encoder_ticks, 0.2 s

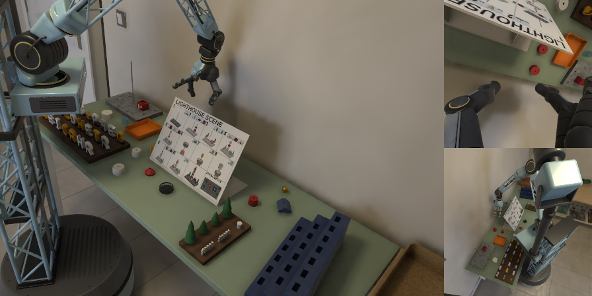R joints 26 45 45 111 -34 39 -101, 654 140 265, -4 16 -99, -74 65 14, 71, tips 0 -48 176, 30 125 156, 0 46 178, -30 122 159. Torso joints 640. Base. Camera 331 -1312 951, 24 81 -54, 97 -24 8
2340,2562,2564,3316,1662,2493,903,71,0,-48,176,30,125,156,0,46,178,-30,122,159,640,0,0,2048

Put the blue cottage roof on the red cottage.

2355,2580,2533,3254,1682,2534,920,71,0,-48,176,30,126,156,0,46,178,-30,125,156,640,0,0,2048
